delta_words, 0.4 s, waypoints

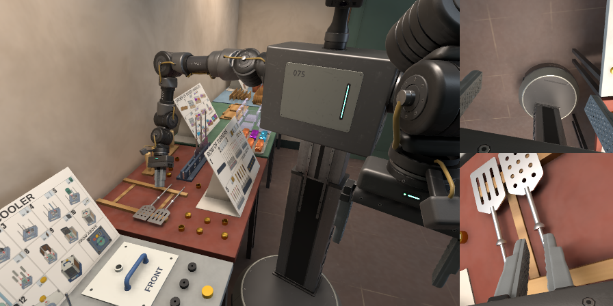R -278 683 974, 2 80 -61, -85 33 41, 17. L 215 281 260, 0 100 0, -83 0 56, 110. Camera 747, 2 47 88, 100 -3 0

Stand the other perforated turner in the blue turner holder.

R left 14 down 19 near 48 tipnear 2 ccw 4 tipleft 10 L right 0
